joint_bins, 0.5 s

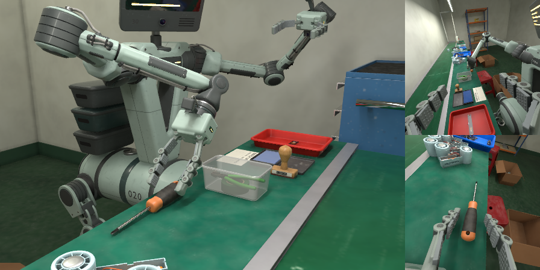R joints 125 60 -137 120 -109 106 144, 449 -449 44, -1 -72 -69, -100 1 0, 60. L joints 71 48 -32 93 -43 84 -36, 499 116 339, -14 -95 -28, -99 11 9, 116. Torso joints 230. Camera 871 -1003 335, -50 82 -27, 85 52 1

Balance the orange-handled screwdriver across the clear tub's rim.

115 135 134 125 118 125 126 150 128 128 128 128 128 128 128 255 128
